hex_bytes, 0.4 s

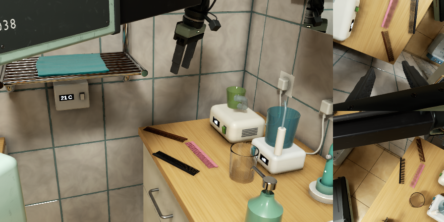R 53 324 1083, -21 97 13, -52 0 -85, 62. Camera 584, 1 41 91, 100 -3 0

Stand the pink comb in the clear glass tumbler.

8807FD9E98008008006F9
